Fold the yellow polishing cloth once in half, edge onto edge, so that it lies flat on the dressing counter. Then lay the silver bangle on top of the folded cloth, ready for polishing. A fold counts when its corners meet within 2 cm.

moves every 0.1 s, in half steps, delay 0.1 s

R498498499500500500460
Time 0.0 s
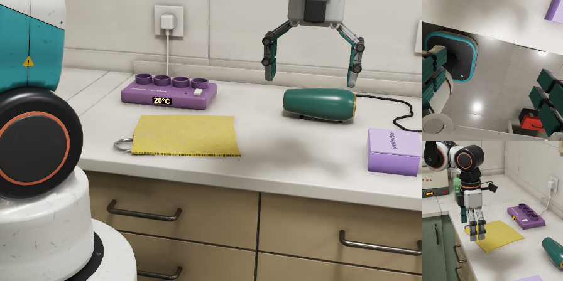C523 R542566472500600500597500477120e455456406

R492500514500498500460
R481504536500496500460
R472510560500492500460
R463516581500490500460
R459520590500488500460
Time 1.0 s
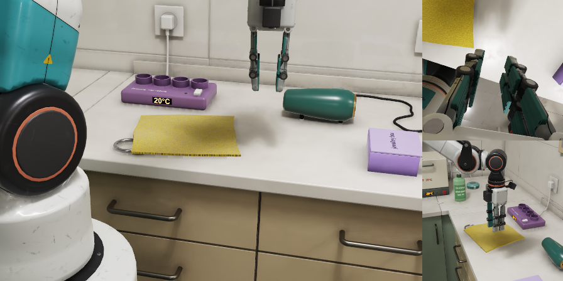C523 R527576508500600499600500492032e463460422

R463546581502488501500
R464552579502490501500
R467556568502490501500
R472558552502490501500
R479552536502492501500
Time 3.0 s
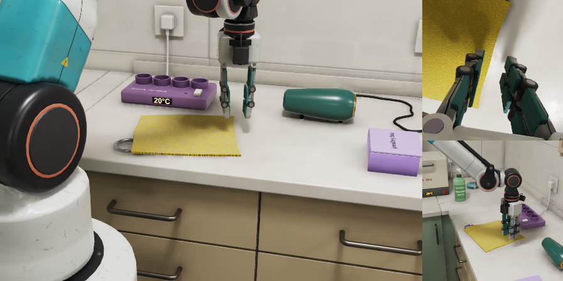C523 R515600533500600500600500507032e470472447

R490532499500502500500
R490532499
R492526498
R495522496
R497516497
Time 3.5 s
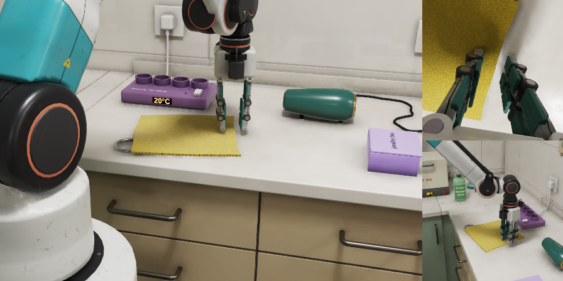C523 R513609533500600500600500506032e471475451

hold
hold
hold
R509502498
R521502500
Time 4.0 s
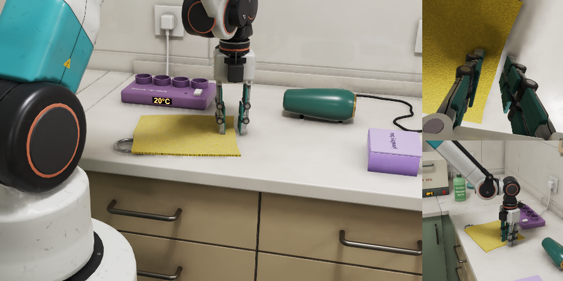C523 R513609533500600500600500506032e472475452

R535502500
R546502501
R552502501
R552500501
R546500501
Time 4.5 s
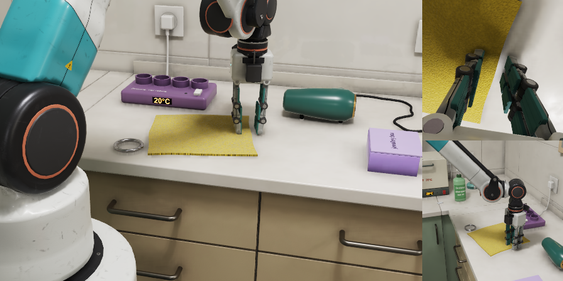C523 R523609533499600500600501506032e476477453

R537500501501500498500
R525494499501500504500
R515486498501500511500
R513474500499500516500
R509466498498500520500
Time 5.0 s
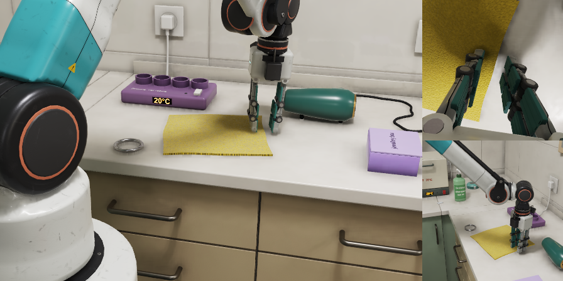C523 R531607534493600500600507506032e481480453

R507476498500500515500
R501490498
hold
hold
hold
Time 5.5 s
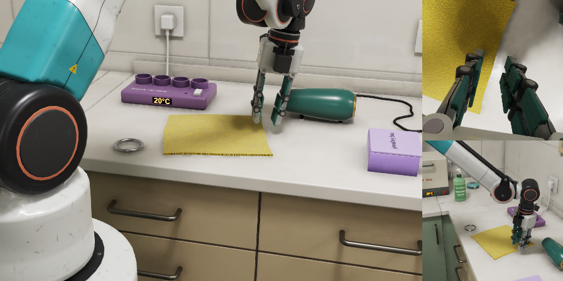C523 R532603534484599499599516506032e483481452

hold
R491514502500506500500
R487528502500512500500
R489530503500510500500
R492522500
R494512498
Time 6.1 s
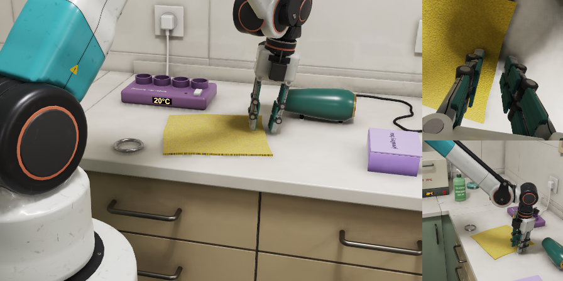C523 R530609534484599500599516500032e484482454

hold
hold
R487504496
R476500495
R468500495
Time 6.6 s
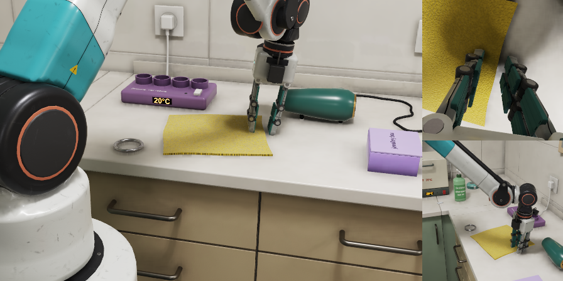C523 R529609534486599500599514500033e483482454

R468498497
R475490499
R484480499
R486472498
R484468497
